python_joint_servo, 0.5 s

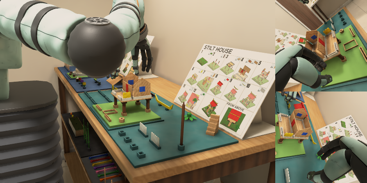R joints 41 70 -30 132 91 -83 51, 410 -191 228, 1 1 -100, 80 60 1, 40, tips 13 13 104, 18 66 105, 3 65 106. L joints 39 56 -40 117 95 -70 7, 418 134 139, 1 -6 -100, -40 92 -6, 19, tips 13 -24 104, 17 -55 105, 4 -55 105. Torso joints 303. Base. Camera 77 -902 388, 40 87 -28, 91 -41 0
right.servo_j([0.720, 1.215, -0.518, 2.295, 1.595, -1.447, 0.893])
right.gripper.move(0.040)
right.move_thumb(0.013, 0.013, 0.104)
right.move_index(0.018, 0.066, 0.105)
right.move_middle(0.003, 0.065, 0.106)
left.servo_j([0.682, 0.984, -0.690, 2.036, 1.655, -1.217, 0.120])
left.gripper.move(0.019)
left.move_thumb(0.013, -0.024, 0.104)
left.move_index(0.017, -0.055, 0.105)
left.move_middle(0.004, -0.055, 0.105)
torso.move(0.303)
base.move(0.000, 0.000, 0.000)

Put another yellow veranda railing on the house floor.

right.servo_j([0.720, 1.214, -0.519, 2.295, 1.594, -1.448, 0.893])
right.move_thumb(0.013, 0.012, 0.104)
right.move_index(0.018, 0.065, 0.105)
left.servo_j([0.596, 1.016, -0.642, 2.007, 1.401, -1.155, 0.410])
left.gripper.move(0.020)
left.move_thumb(0.013, -0.023, 0.105)
left.move_middle(0.004, -0.056, 0.105)
